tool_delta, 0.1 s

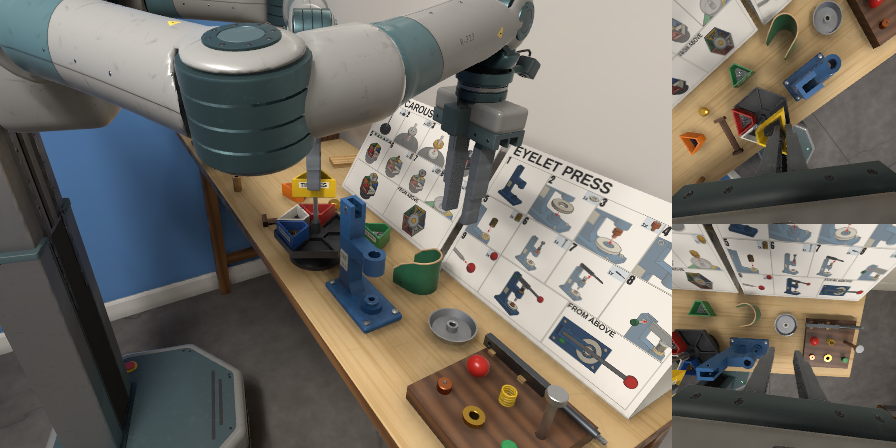R 187 316 573, 0 100 0, 40 0 -92, 35. L -38 358 750, -1 100 1, -1 1 -100, 8. Base. Camera 574, 0 52 86, 100 -1 0

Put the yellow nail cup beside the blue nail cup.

R500499500 L500506539499501498492 B500500500
